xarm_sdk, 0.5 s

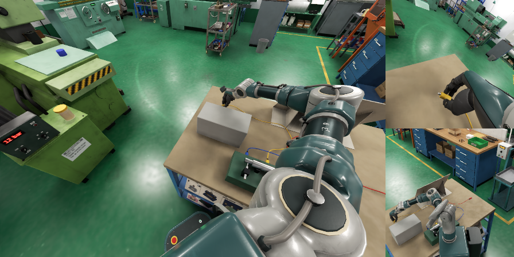R 561 -538 55, 6 11 -99, 89 -45 0, 9, tips 15 33 124, 24 57 126, 6 58 125, -10 43 56, -22 42 51. Base. Head -30 52. Camera 118 -44 616, 53 -30 -79, -50 -87 0
arm.set_servo_cartesian([560.8, -538.4, 55.0, 180.0, -7.1, 63.2])
arm.set_gripper_position(81)
arm.move_thumb(14.7, 33.4, 124.4)
arm.move_index(23.7, 56.7, 125.8)
arm.move_middle(6.4, 58.2, 125.3)
arm.move_ring(-10.5, 42.6, 55.8)
arm.move_little(-21.9, 41.9, 50.8)
base.move(0.0, 0.0, 0.0)
head.move(-29.9, 52.1)

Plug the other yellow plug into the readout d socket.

arm.set_servo_cartesian([574.9, -523.3, 54.7, 179.9, -7.3, 84.2])
arm.set_gripper_position(0)
arm.move_thumb(16.8, 49.7, 119.1)
arm.move_index(22.0, 47.7, 122.4)
arm.move_middle(5.7, 51.4, 122.1)
arm.move_ring(-10.7, 42.8, 55.5)
arm.move_little(-21.4, 41.7, 51.0)
base.move(0.1, 0.1, 0.0)
head.move(-29.8, 52.0)
